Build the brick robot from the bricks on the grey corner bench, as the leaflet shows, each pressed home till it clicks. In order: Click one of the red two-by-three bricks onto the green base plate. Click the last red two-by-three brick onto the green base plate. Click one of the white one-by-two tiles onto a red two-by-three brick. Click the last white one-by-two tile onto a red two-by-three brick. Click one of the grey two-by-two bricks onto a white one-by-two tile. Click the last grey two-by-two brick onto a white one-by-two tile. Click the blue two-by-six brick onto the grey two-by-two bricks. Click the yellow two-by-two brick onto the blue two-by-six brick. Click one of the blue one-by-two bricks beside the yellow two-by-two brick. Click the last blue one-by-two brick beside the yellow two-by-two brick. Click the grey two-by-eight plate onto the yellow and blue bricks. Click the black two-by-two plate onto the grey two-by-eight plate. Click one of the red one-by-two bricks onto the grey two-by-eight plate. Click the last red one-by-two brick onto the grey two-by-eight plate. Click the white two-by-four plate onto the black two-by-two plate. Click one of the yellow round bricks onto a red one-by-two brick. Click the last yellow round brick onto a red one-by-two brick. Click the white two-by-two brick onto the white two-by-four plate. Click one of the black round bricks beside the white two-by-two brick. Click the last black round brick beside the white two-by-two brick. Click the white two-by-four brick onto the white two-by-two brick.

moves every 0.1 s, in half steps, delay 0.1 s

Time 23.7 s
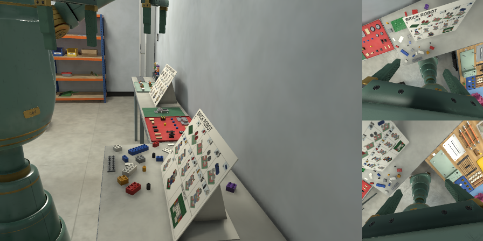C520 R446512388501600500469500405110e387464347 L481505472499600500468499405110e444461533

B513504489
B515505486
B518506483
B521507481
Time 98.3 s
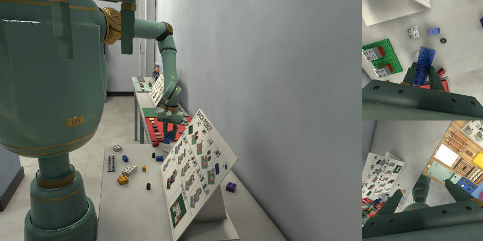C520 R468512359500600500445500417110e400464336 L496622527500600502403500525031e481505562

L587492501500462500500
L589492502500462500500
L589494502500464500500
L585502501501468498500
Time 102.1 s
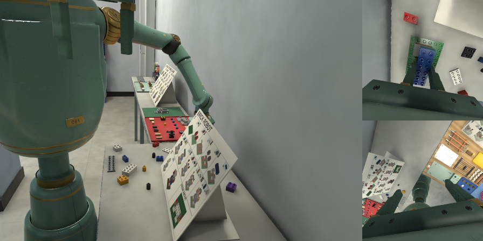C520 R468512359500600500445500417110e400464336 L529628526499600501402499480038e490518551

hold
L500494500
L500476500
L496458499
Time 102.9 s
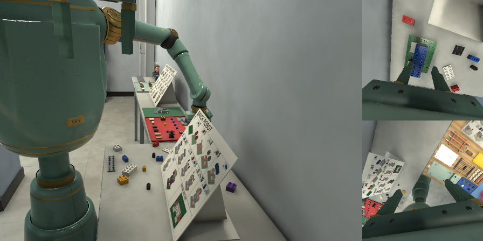C520 R468512359500600500445500417110e400464336 L524619524500600501403500477048e487511556

L400502445499486502500
L401504439500484500500
L406504436500484500500
L411506434499484502500
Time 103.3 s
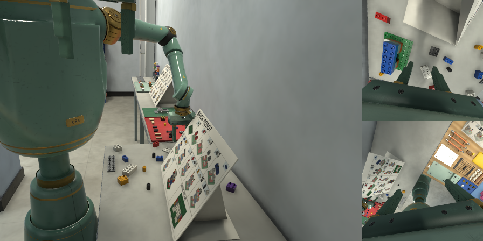C520 R468512359500600500445500417110e400464336 L504619513500600501405500468048e485510558

L412506430499482502500
L411508427499482502500
L414508426500482500500
L416510425500482500500e525566451
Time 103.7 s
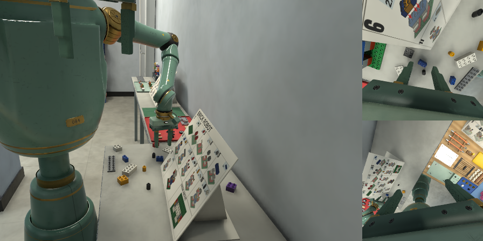C520 R468512359500600500445500417110e400464336 L483621497499600501411499455048e489521551

L419510421500482500500
L423510416500484500500
L424512412499484502500
L429512410499486502500
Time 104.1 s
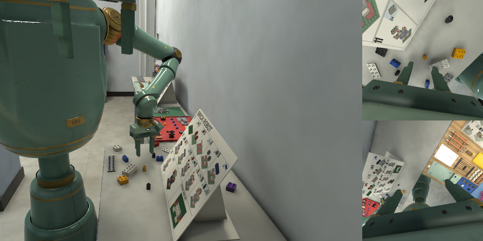C520 R468512359500600500445500417110e400464336 L466623480499600501417500445048e493538537

L440512415500488500500
L452514425500490500500
L467516444500494500500e493542439
L479516465500496500500e494526458
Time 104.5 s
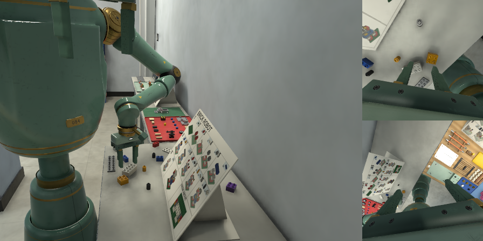C520 R468512359500600500445500417110e400464336 L455626463498600501421499438048e491552521

L491510483e498512480
hold
hold
hold
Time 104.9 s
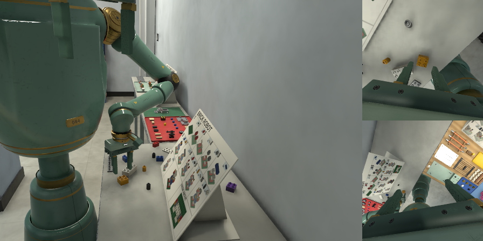C520 R468512359500600500445500417110e400464336 L453628460499600501422500437048e491554519

hold
L498518501
L497534503500502500500
L497544503
L499544502
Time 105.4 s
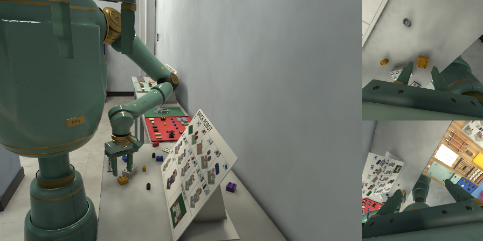C520 R468512359500600500445500417110e400464336 L453632460499600501422500438048e489555518

L500534500
L501518498
L500506500
hold
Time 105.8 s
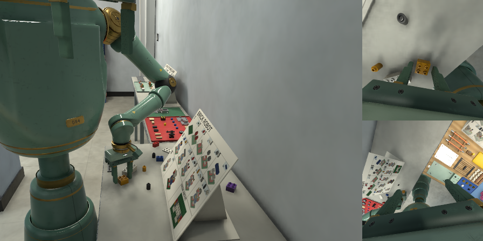C520 R468512359500600500445500417110e400464336 L453638460499600501422500438048e488557518

hold
L498500499500502500460
L498500499500502500460
L500500500500500500460
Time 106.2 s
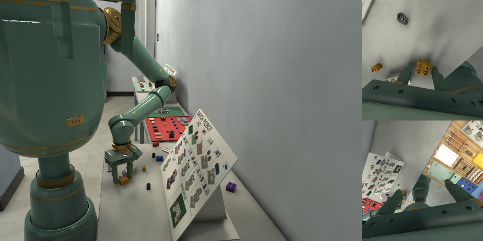C520 R468512359500600500445500417110e400464336 L453639460499600501421500438031e488557518

L500498500500500500490
L500498500500500500490
L500500500500500500490
L500500500
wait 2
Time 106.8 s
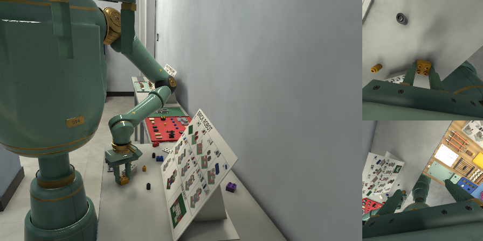C520 R468512359500600500445500417110e400464336 L453639460499600501421500438031e488557518

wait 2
L500484500
L500470500
L502458501
L499456502
